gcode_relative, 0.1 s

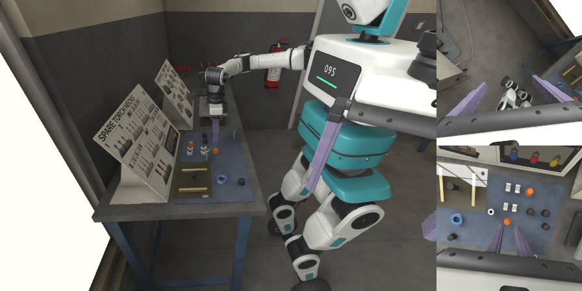R 450 -174 75, 0 0 -100, -8 -100 0, 28. L 306 378 322, 0 0 -100, 76 -65 0, 128. Base. Camera 532 523 542, -11 -80 -59, -99 13 1

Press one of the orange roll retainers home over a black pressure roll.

T1 G91 G1 X0.0 Y1.2 Z-11.1
